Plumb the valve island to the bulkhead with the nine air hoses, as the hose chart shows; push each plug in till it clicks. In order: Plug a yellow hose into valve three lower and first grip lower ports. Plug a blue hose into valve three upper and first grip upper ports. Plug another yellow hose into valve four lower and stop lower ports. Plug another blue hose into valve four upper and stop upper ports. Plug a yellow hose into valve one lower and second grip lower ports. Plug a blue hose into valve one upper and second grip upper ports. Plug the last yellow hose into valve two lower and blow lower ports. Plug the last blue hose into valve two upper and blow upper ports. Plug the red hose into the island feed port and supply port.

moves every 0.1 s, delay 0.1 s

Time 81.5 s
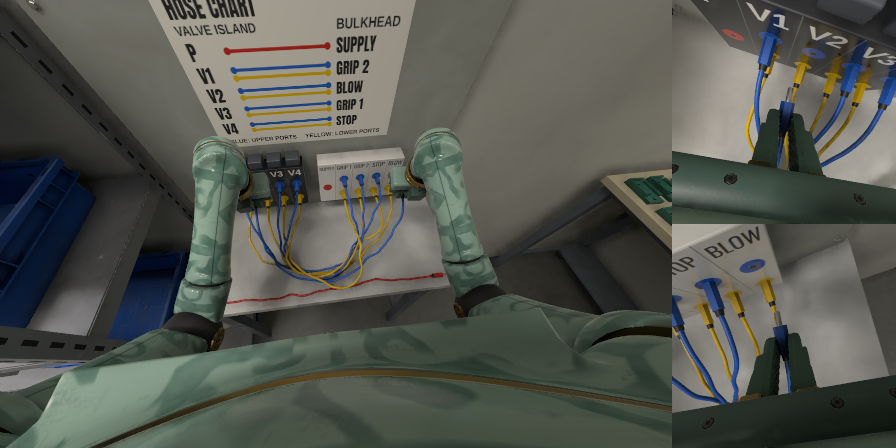C557 R544618352499593536600499504011e567605274 L448616341493593536599501517011e436605263

R497503513 L499510510e488497504
Le496499500
hold
L499500499500500500500
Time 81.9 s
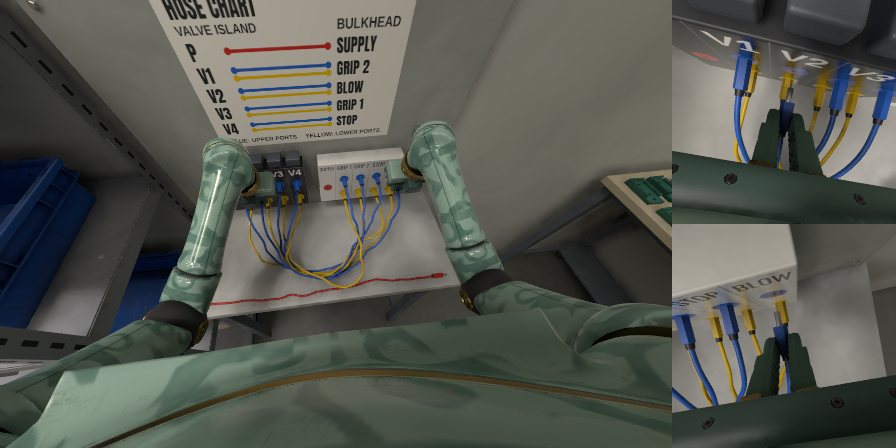C557 R543620358496593537599500511011e569603279 L449620346496593537599500511011e430603266

hold
hold
hold
hold
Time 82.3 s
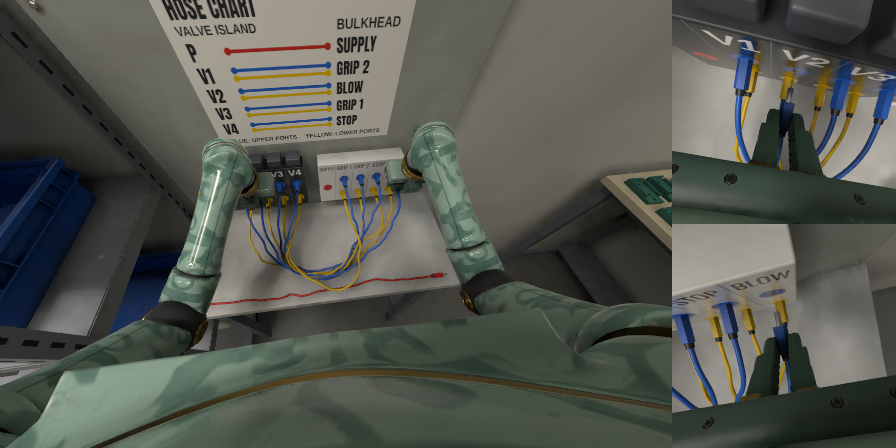C557 R543620358496593537599500511011e569603279 L448621347496593537599500511011e430603266

hold
R499500506 L500500506
R498499512 L499500511
R498499514 L499500513
R498499511 L499499511
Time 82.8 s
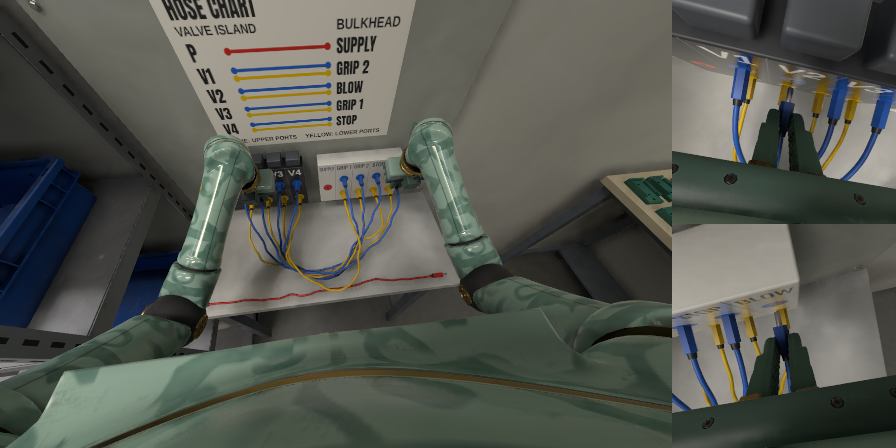C557 R542620362496593537599500511011e569602281 L448621350496593537599500511011e430602268

R499499506 L499499506
hold
hold
hold
R499500506 L499500506
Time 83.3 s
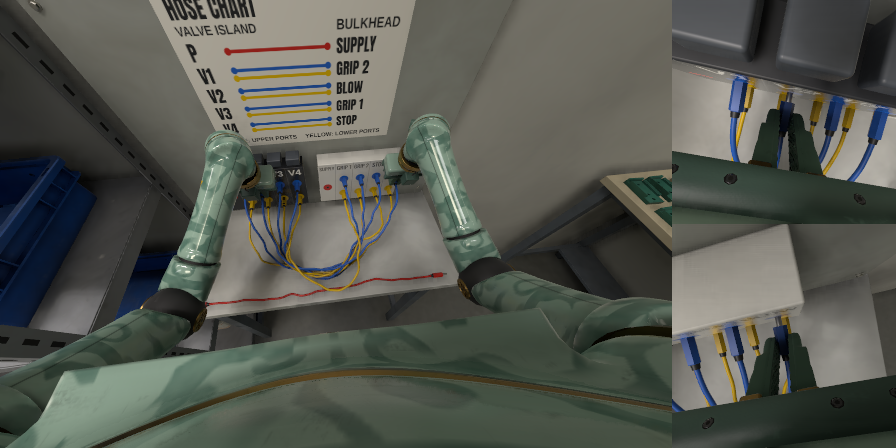C557 R542620364496593537599500511011e568600284 L448621352496593537599500511011e430600270

R499500511 L499500511
R499500512 L499500512
R498500513 L498500513
R499500511 L499500511
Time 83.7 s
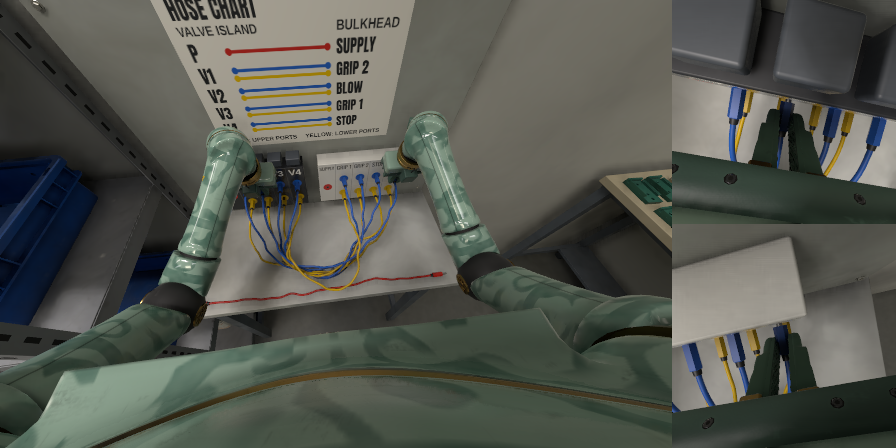C557 R542620367496593536599500511011e568599287 L448621355496593536599500512011e430599274

hold
hold
R499500504 L500500503
R500500499 L500500498
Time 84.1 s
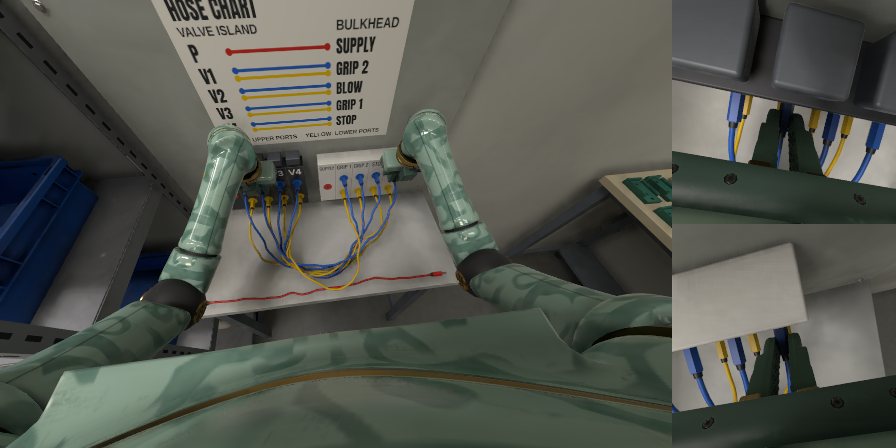C556 R542620368496593535599500511011e567599288 L447621356496593536599500512011e430598275

R500500498 L500500497
R500500498
hold
hold
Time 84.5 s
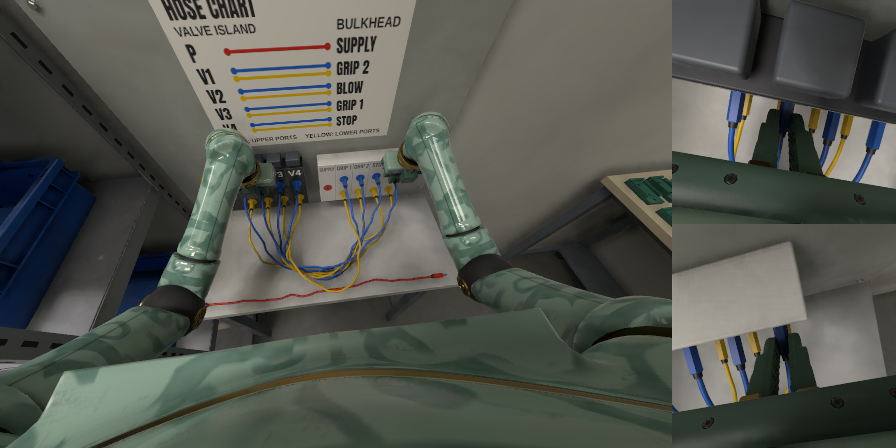C557 R542620366496593537599500511011e568600284 L448621354496593537599500512011e429600271

R500500500500499500515 L500500499500500500515
R500500501500499500509 L500500500500500500509
hold
R500498498 L501498499
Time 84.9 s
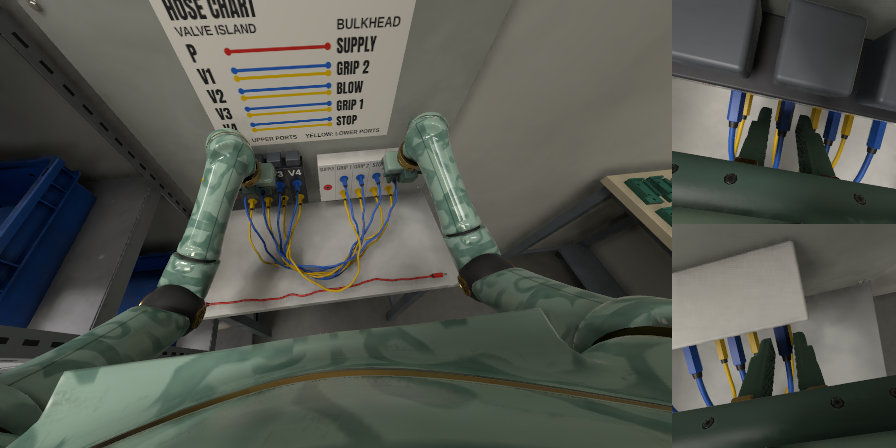C557 R542620367496593537599500512020e568600285 L448621354496593537599500512020e429600271

R501493489 L501493489
R503487479500502500500 L501487478499499500500
R506484471501508500500 L499484467498492500500
R509484467502515500500 L493485462498484500500
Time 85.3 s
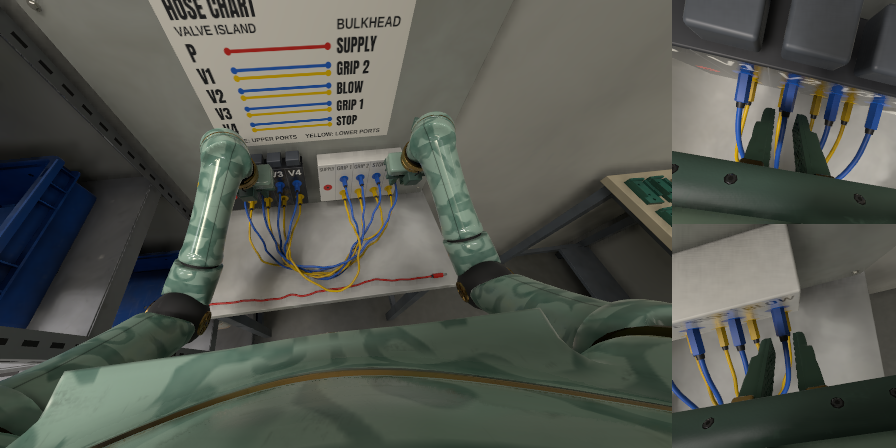C557 R543616360497593538600500509020e568601282 L448617348495593537599500514020e432601269

R515493467503522501500 L481495462497478501500
R521503469503526501500 L471506463496475501500e523510477
R524510470502527501500 L467511464496473501500e515509476
R524513470501527501500 L466513464497472502500e509508477
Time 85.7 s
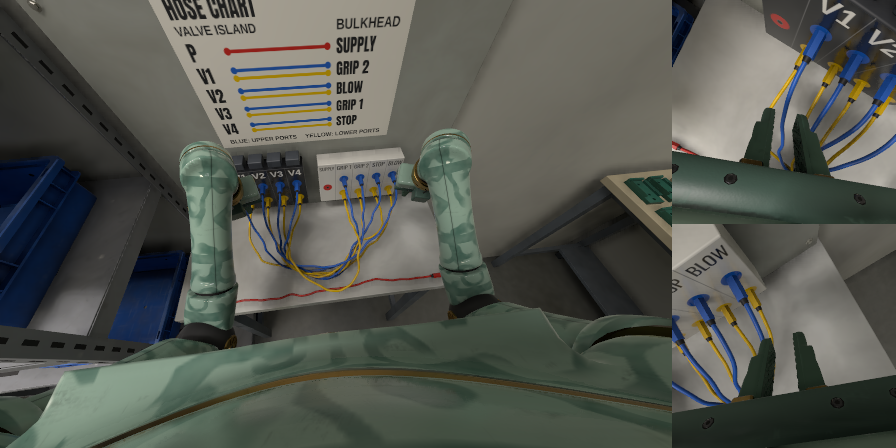C557 R550614346508591541597503476020e563608270 L438616331484594529589501545020e443607259

R523515470500527501500e496509470 L468515463498473502500e503509474
R521518470500526501500 L471518462499473502500e498509471
R519521471499526501500 L475521460499472502500e496508468
R517523472498527501500 L478522459500473502500
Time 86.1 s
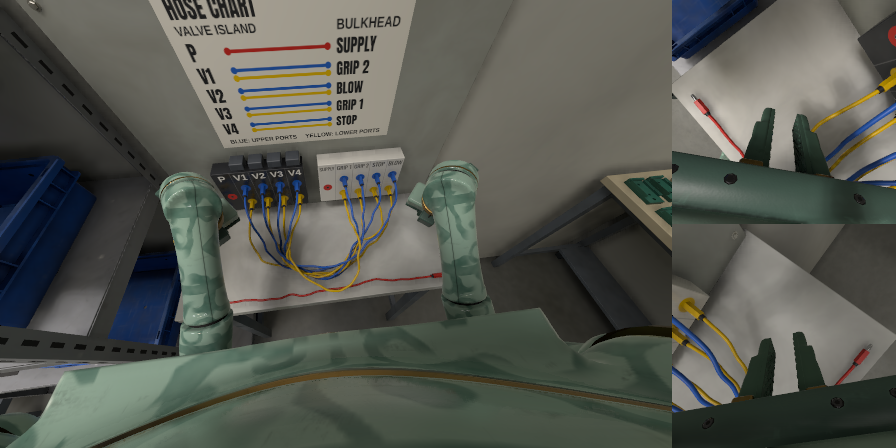C557 R559622333522591536580505440020e562612256 L425623315472594518563504577020e445611247

R514524472498527501500 L481523459501473502500
R512525473497526501500 L482524459502473502500
R512526473496526500500 L483524459502474502500
R511526473496525499500e490500483 L484524461502474501500
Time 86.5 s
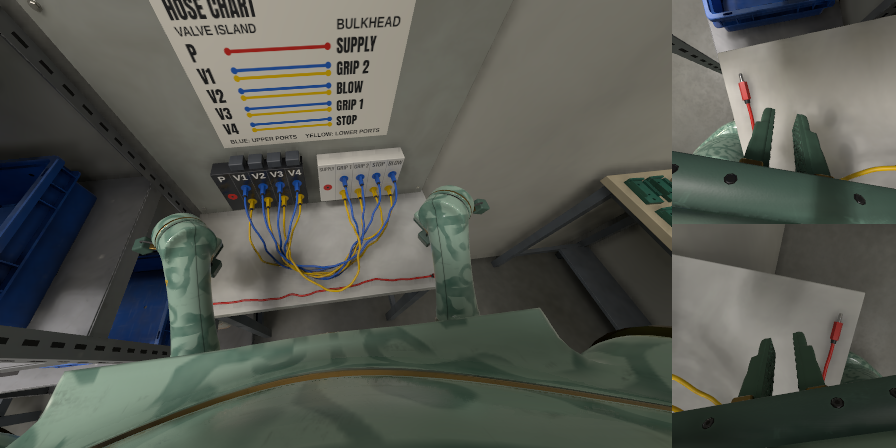C557 R565633321532592522549504413020e556613245 L416634297464593507526503596020e443613230

R511524475497523499500e497500485 L484523465502476501500
R510521478498521500500e501500487 L486522472502479501500
R509519480499515500500 L490520490501485500500
R507516484500509500500 L494516506500491500500
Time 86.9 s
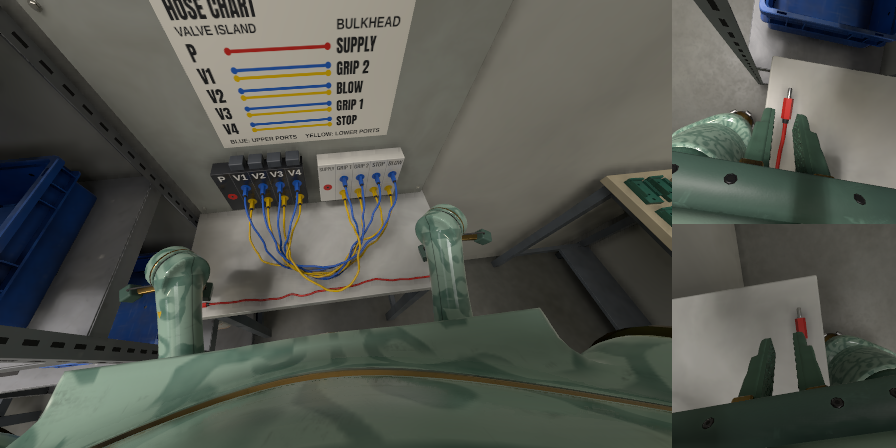C557 R570643311537593506517500401020e554613238 L410644284462593497492500600020e442612217

R504509491500505500500 L498509508
L500502503500499500500
hold
hold
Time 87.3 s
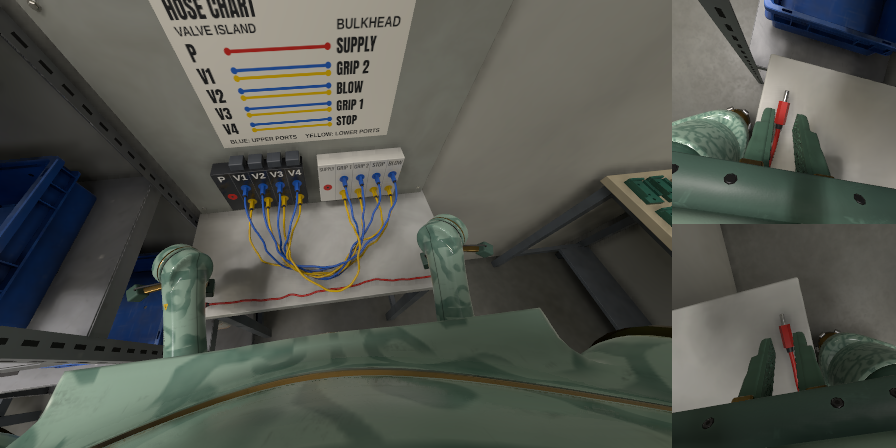C557 R572647307537593504510500401020e555613234 L409647286463593495486500599020e442613220

R500510500500499500500 L500509500
R500519500500498500500 L500519500
R500519500 L500520500
R500516500 L500516500500501500500
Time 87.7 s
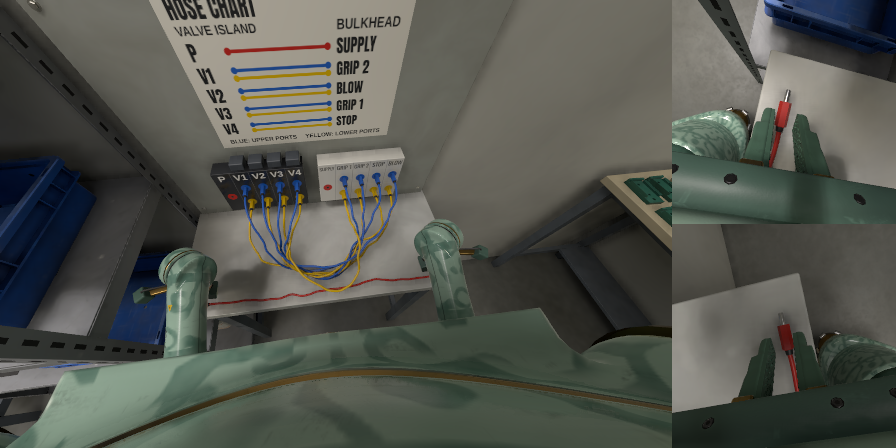C557 R572652307537593504512500401020e558613233 L409653286463593495486500599020e440613218

R500512500 L500512500e490500497
R500508499 L500508499e492500498
R500504499 L501504499e497500499
R500501500
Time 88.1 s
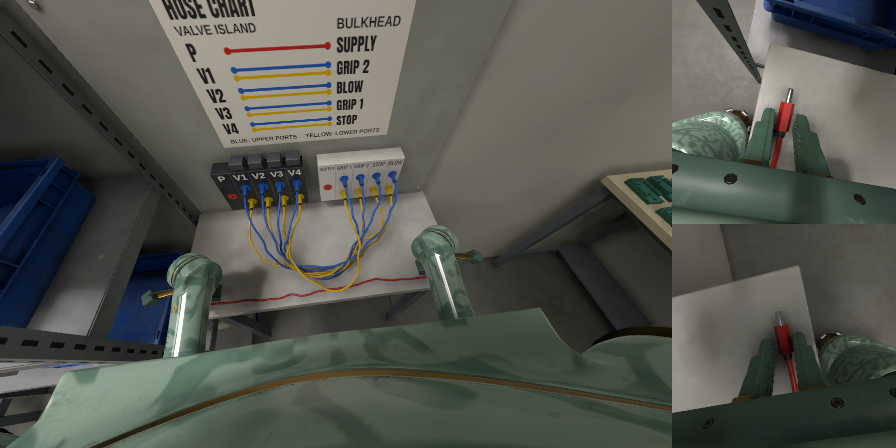C557 R572657307538593504512500401020e561613233 L409657286463593495487500599020e436612217

hold
R500501500500500500480 L500501500500500499480
hold
hold
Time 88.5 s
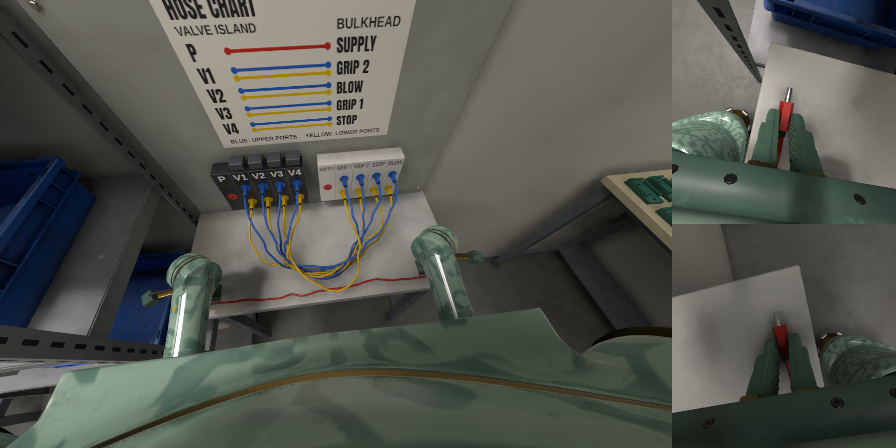C557 R572657307537593505512500401011e561613233 L409657286463593495487500599011e436612217

L500501500
hold
L500501500500500500500
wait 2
R499489501 L501490501
R496476504500497501500 L503479504499502500500
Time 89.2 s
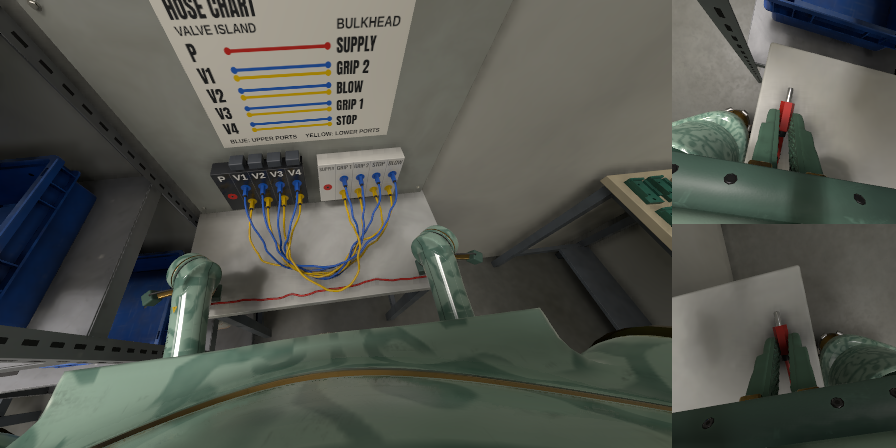C557 R572657307538593505512500401011e561613233 L409657286463593495487500599011e436612217

R490467515502490500500 L505473510498510500500
R483462525504483500500e495501517 L506473517497518500500e499501514
R477458533505478500500e499501524 L507476524497522499500e493501518
R473457537506475499500 L508480528497525499500
